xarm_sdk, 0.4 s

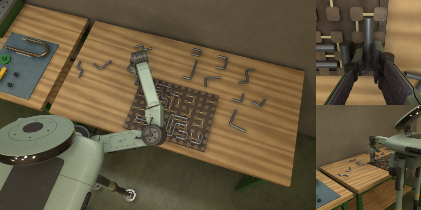R 656 -157 49, 0 0 -100, 0 100 0, 13. Base. Camera 46 -476 1332, 36 15 -92, 30 -95 -3
arm.set_servo_cartesian([655.9, -157.5, 49.3, 180.0, -0.2, 179.7])
arm.set_gripper_position(92)
base.move(0.0, 0.0, 0.0)

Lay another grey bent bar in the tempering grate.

arm.set_servo_cartesian([656.0, -158.7, 41.0, 180.0, -0.2, 179.7])
arm.set_gripper_position(3)
